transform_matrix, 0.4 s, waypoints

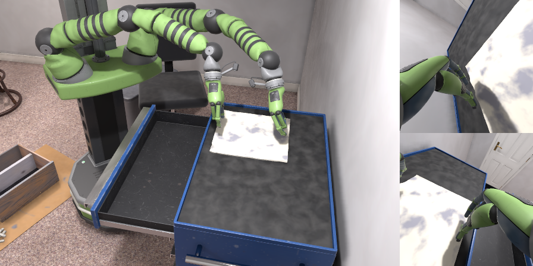R 762 180 1019, 9 15 -98, 73 -69 -3, 27, tips 17 10 146, 15 72 144, 7 33 78. L 931 347 1017, 28 33 -90, -72 69 3, 28, tips 17 -10 146, 15 -72 144, 6 -33 79. Camera 1705 -522 1835, -67 43 -60, 54 84 0
right matrix: 0.682 0.725 0.094 0.762 0.711 -0.688 0.148 0.180 0.172 -0.035 -0.984 1.019; gripper: 0.027; thumb: 0.017 0.010 0.146; index: 0.015 0.072 0.144; middle: 0.007 0.033 0.078
left matrix: -0.634 -0.720 0.283 0.931 -0.640 0.693 0.330 0.347 -0.434 0.028 -0.900 1.017; gripper: 0.028; thumb: 0.017 -0.010 0.146; index: 0.015 -0.072 0.144; middle: 0.006 -0.033 0.079

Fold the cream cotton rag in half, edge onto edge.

right matrix: 0.699 0.709 0.096 0.762 0.694 -0.704 0.149 0.181 0.173 -0.038 -0.984 0.978; thumb: 0.015 0.009 0.146; index: 0.016 0.072 0.144; middle: 0.007 0.033 0.080
left matrix: -0.628 -0.714 0.309 0.932 -0.621 0.699 0.353 0.347 -0.468 0.030 -0.883 0.977; gripper: 0.027; thumb: 0.015 -0.009 0.146; middle: 0.007 -0.033 0.081
